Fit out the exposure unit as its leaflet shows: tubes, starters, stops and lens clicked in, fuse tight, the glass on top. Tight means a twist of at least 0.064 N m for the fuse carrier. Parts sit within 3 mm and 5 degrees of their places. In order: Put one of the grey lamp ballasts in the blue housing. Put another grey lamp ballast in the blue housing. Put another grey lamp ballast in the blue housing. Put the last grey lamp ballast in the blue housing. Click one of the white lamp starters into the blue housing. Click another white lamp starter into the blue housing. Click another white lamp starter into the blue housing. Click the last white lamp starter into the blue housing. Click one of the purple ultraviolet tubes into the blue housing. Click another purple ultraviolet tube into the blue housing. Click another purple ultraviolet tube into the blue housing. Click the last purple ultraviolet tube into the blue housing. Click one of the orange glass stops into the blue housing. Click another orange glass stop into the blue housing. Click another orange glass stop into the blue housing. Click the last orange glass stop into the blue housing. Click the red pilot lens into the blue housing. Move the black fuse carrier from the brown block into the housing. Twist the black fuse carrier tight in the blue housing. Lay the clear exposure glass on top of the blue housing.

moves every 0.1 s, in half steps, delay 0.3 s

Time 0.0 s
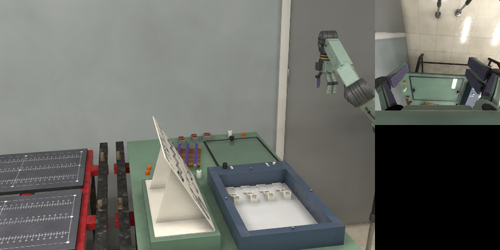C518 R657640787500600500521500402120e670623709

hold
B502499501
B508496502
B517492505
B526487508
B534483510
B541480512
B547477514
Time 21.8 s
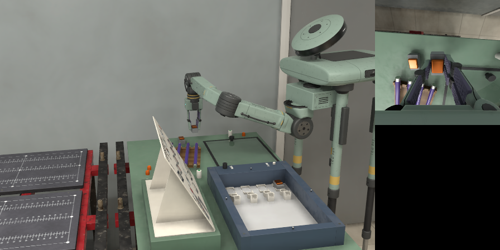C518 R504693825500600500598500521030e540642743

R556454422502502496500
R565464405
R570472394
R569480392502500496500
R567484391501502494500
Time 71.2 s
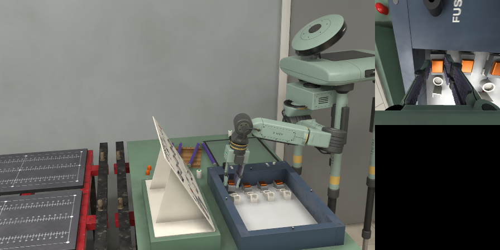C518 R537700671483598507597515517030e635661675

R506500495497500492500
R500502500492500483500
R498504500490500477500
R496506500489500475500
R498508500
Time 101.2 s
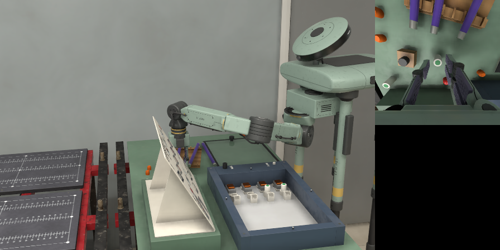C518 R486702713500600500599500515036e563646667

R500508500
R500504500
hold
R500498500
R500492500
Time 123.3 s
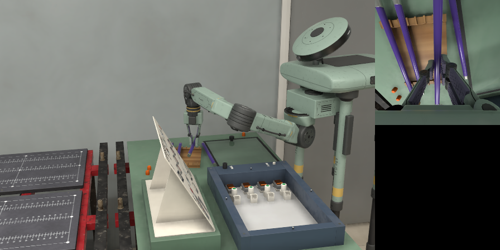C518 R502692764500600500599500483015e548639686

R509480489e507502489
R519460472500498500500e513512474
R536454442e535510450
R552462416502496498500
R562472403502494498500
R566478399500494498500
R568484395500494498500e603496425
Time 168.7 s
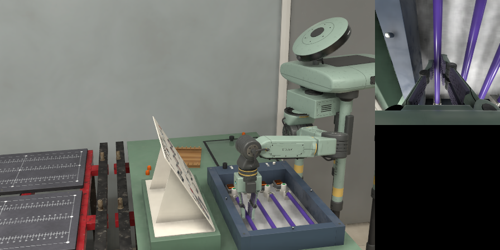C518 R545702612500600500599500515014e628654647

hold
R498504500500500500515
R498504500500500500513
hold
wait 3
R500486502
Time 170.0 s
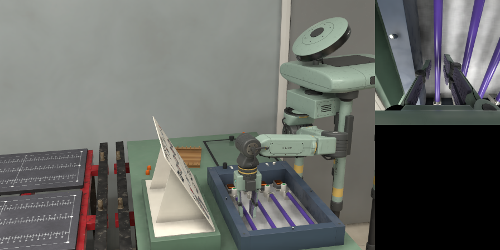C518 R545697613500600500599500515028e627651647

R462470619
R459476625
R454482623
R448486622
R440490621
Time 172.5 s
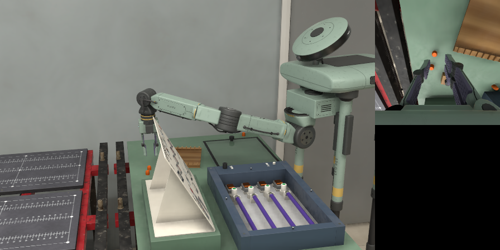C518 R453692734501600501599499515034e536646704

hold
hold
hold
hold
hold
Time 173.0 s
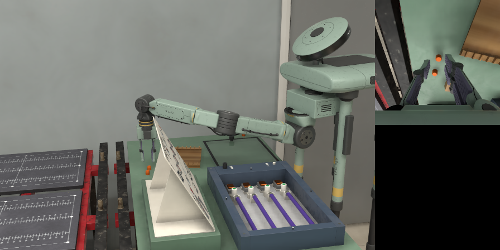C518 R451698734500600500599500515034e535649704

R502516500
R504530500
R504540500
R502538500
R502530500
R500518500500500500466
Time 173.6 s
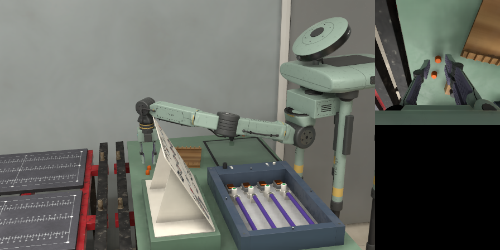C518 R451703734500600500599500515034e535651701

R500510500
hold
R500502500
R500498500
R500492500
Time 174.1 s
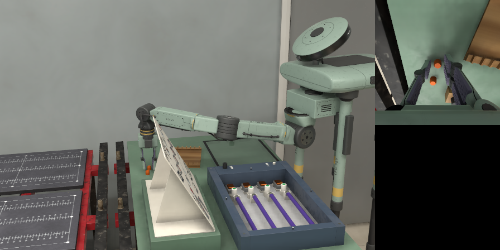C518 R451708734500600500599500515027e535653700

R500480500
R500462500
R500448500
R498450500
R498464500
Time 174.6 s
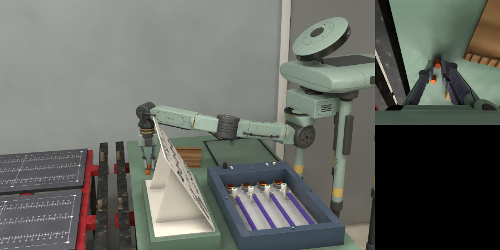C518 R451705734500600500599500515016e535653701

R500482500
hold
hold
hold
hold
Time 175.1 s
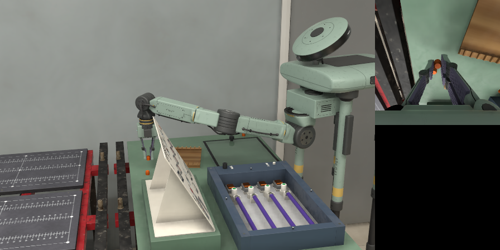C518 R451695734500600500599500515016e535648703

R508474495
R519448486
R544434463
R570438441
R587448423
R590460416
R589472410
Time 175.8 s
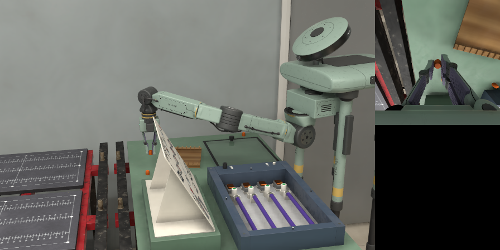C518 R458685729499600500599501515016e543641694

R589480406
R588486402
R588488400
R584492397e595494442
R580496395
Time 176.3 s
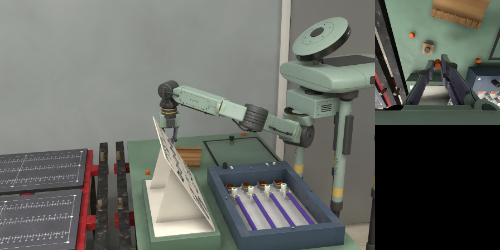C518 R479677708499600500599501515016e561636674

R577498392
R573500390
R571500384
R567500387
R563504385
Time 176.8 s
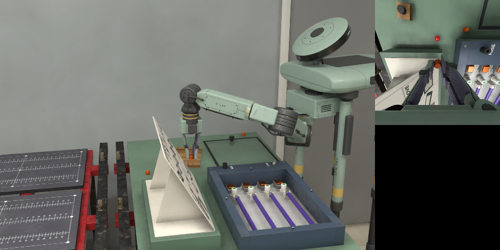C518 R500675681499600500599501515016e586635659

R560508381
R556510382
R554516382
R543522395
R531530414
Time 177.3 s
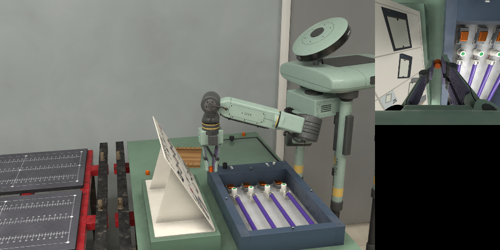C518 R519676647500600501599500515016e607641651

R517534448
R507536475
R501530494
R500520500
R498508500
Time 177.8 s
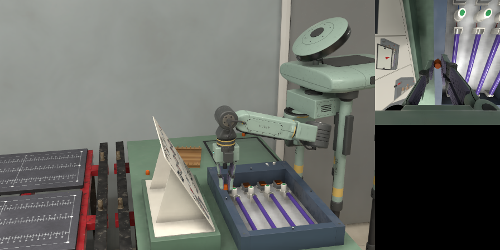C518 R528682626500600501599500515016e612645649

hold
R500500500
hold
hold
hold
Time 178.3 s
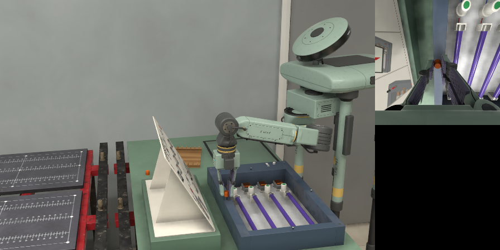C518 R528686625500600500599500515016e613647648

R500506502
R500510502
R500510502
R500508502
hold
R500502498
hold
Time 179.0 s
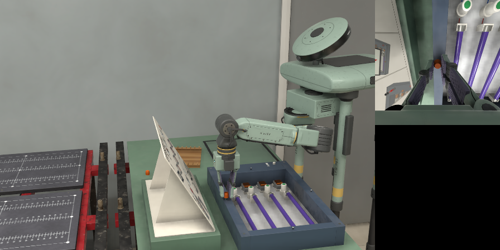C518 R528688625500600500599500515016e613648648

R502504498
R502502500
R502502502
R500502502
hold
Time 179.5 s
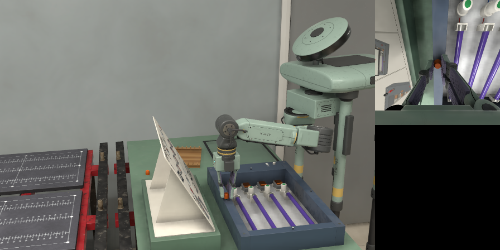C518 R528688625500600500599500515016e613648647

R498508502
R498512504
R500512504
R500508502
hold
R500506502
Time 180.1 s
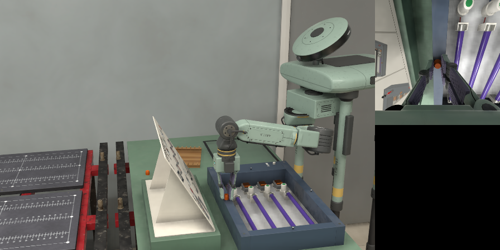C518 R528690625500600500599500516016e614649647

R500504502
R500502502
R500500504
hold
hold
R500500504502500498515
R500500504502500498505
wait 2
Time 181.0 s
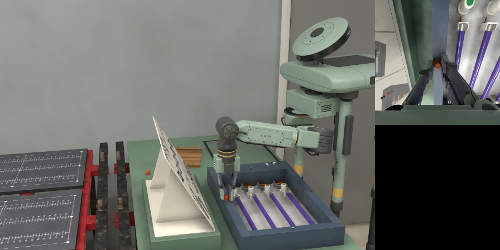C518 R528690625500600500599501516016e614649647

R500500498
R500498498
R500496498500500500479
hold
hold
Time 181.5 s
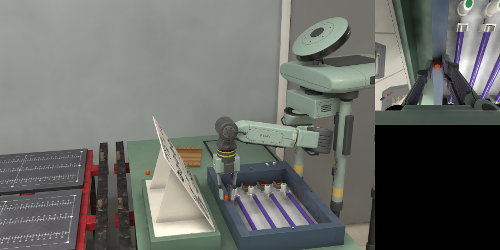C518 R528690625500600500599499516021e613649647

hold
hold
hold
R500502500
R500506500
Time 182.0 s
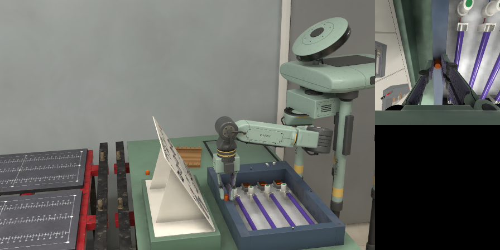C518 R528690625501600501599499516016e613649647

R500508500
R500510500
R500508500
R500506500
R500504500
hold
hold
R500504500500500500518
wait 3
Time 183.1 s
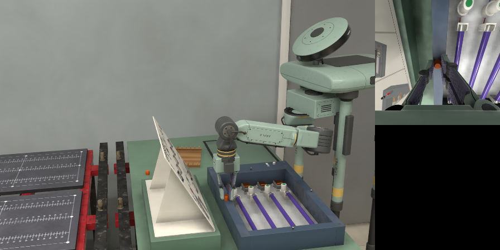C518 R528690625500600500599500515017e613649647

hold
hold
R500490504
R499474512
R496466535500496500500
R489472567500492500500
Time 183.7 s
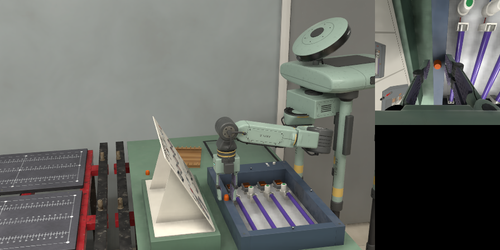C518 R528690625500600500599500515034e613649647

R480482599500488500500e497474508
R472488617500484500500
R464492620500480500500
R456494623502478500500
R450496622502478500500
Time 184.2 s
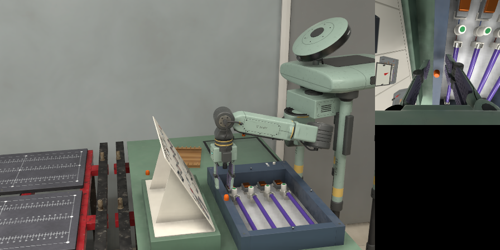C518 R526684639500600500598500521034e613644649

R446498616502476500500
R435498615502474502500
R428500606500474500500e408498526
R422502599500474500500e400510528
R413504597502474502500
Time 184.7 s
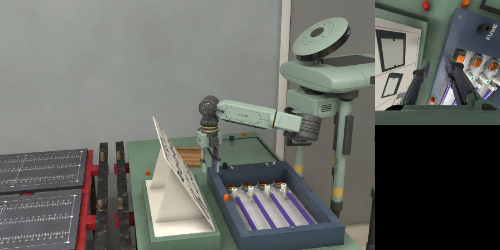C518 R513682674500600500591500542034e597637654

R411502590502474502500
R404502586500474502500
R397508577500476502500
R389512572500476502500
R386516564500478502500
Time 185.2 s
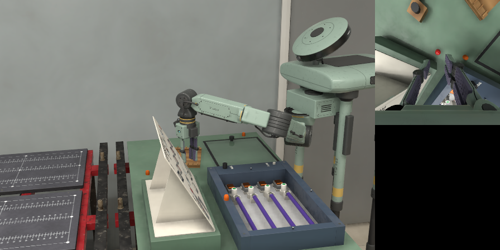C518 R493683697501600500579499561034e575637663

R385520556498480502500
R392526545498484502500
R405534536498488502500
R434540521500492504500
R463540510500494504500
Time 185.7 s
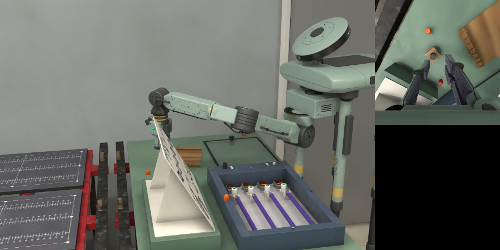C518 R465686716501600501565499576034e548640685

R484534500
R496526496498500502500
R500516496
hold
hold
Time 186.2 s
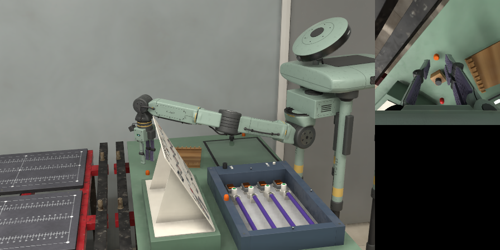C518 R450695722501600501559499581034e537648701

hold
hold
hold
R500516500
R500532498
R500542498
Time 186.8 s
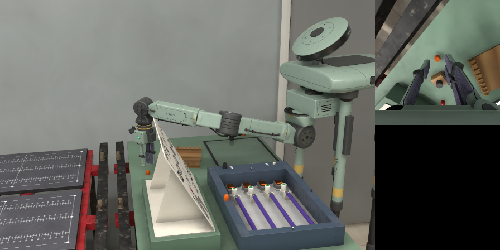C518 R450697721500600500559500581034e537649699

R502540498
R502530500
R500518498500500500466
R500510500
R500506500
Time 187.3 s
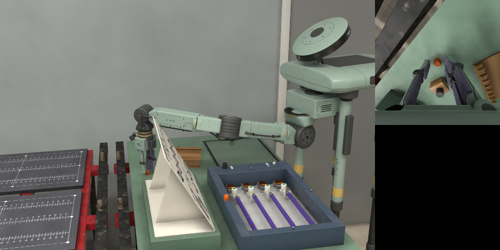C518 R450706721500600500559500581034e537653697

hold
R500498500
R500492500
R500480500
R500462500
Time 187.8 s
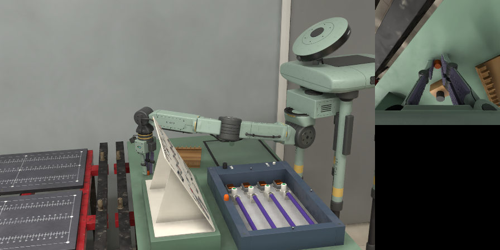C518 R450708721500600500559500581017e537653696

R500448500
R498448500
R500460502
R500480502
R500494500
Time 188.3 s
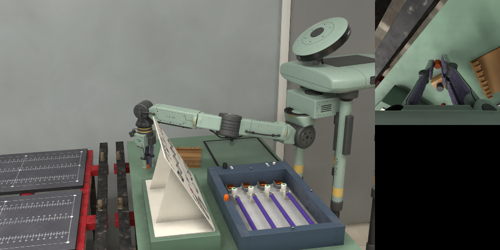C518 R450699721500600500559500581016e537650698

hold
hold
hold
R513480493500502500500
R531460485500504500500
R559450468500506500500
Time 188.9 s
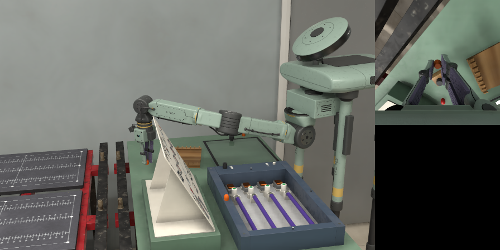C518 R450695721500600500559500581016e537648700

R583454451500508500500
R598462440502510498500
R606468435502510498500
R606476433502512498500
R605482429502514498500
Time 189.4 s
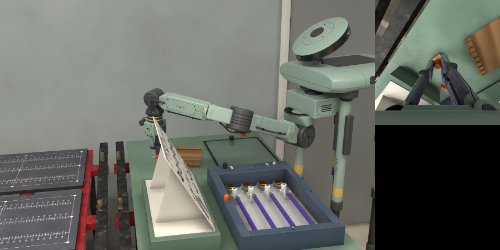C518 R467684711499600500564501577016e551639682

R605486425500514496500
R603488423500514496500
R600490421502516498500
R598492418502516498500
R594494414500516498500
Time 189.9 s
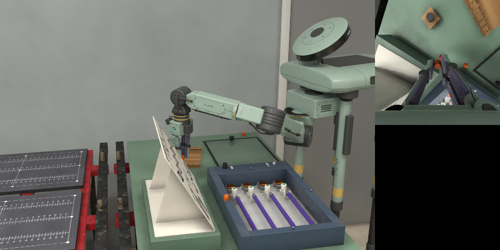C518 R494679693499600500573501569016e578635662

R593494412500518498500
R589494410500518498500
R591496406500518498500
R587498405500518498500
R581498405500516498500
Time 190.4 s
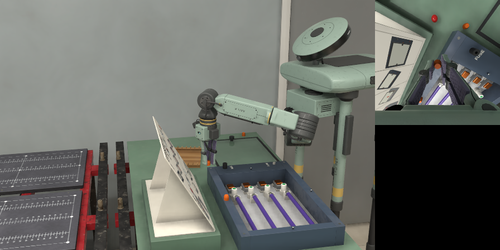C518 R517678673499600500582501558016e601637653

R576500402500516498500
R576500398500518498500e566512501
R572500398500518498500e564488514
R571500392498516498500e554490513
R567500393498516500500e541506506
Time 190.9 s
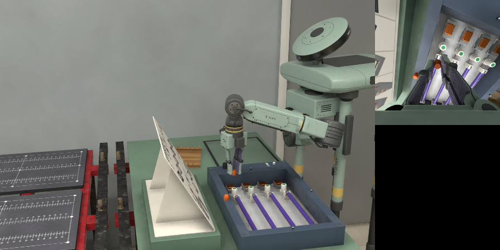C518 R539677647499600501590500544016e623644649

R565502391500516500500
R563504389500514500500
R559504387498514498500e507490505
R556504384498512498500e494484505
R550504384498512500500e480494498
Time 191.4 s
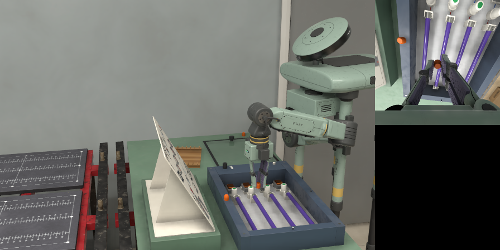C518 R557677619500600501595500530016e636645651

R546508383498512500500e463510490
R543512387496510500500e450510485
R534514404496508498500
R526516421496506498500
R515524448
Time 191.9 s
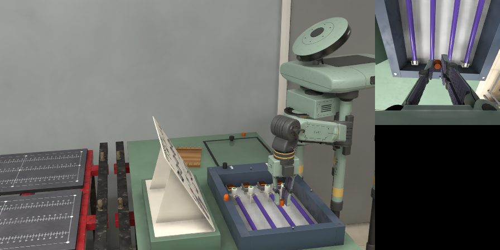C518 R572679586500600502598500518016e629645649

R506530475
R499524492498500500500
R500516498
R498508500
hold
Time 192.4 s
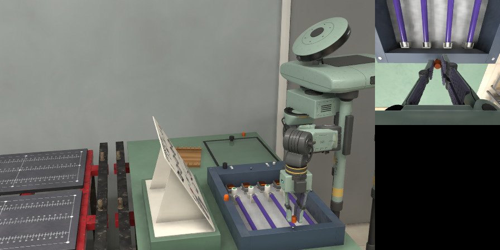C518 R577685574500600500599500515016e622648648

hold
hold
hold
R498508500
R498512500
R500512500
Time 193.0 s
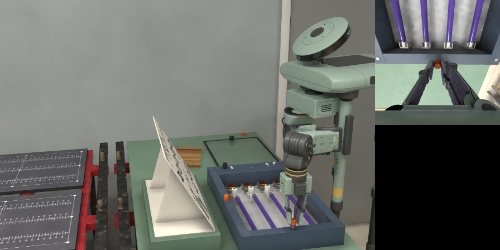C518 R576686574500600500599500515016e623649648

R500508500
R498504500
R498502498
hold
R502504498
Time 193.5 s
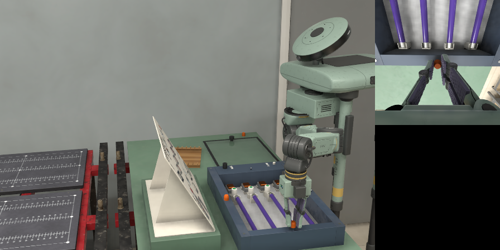C518 R576688574500600500599500515016e623650647

hold
R504504502
R502504502
R500506502
R500510502
